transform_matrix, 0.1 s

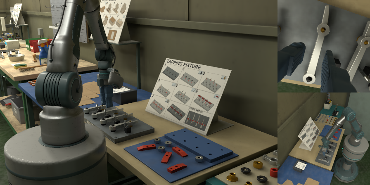R 393 260 76, -1 -6 -100, -11 -99 6, 33. Base. Camera -405 -975 560, 60 75 -28, 78 -63 -3
matrix: 0.993 -0.115 -0.007 0.393 -0.115 -0.991 -0.064 0.260 0.000 0.065 -0.998 0.076; gripper: 0.033
base: 0.000 0.000 0.000

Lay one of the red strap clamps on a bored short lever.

matrix: 0.942 -0.335 -0.020 0.394 -0.336 -0.939 -0.070 0.237 0.005 0.073 -0.997 0.089
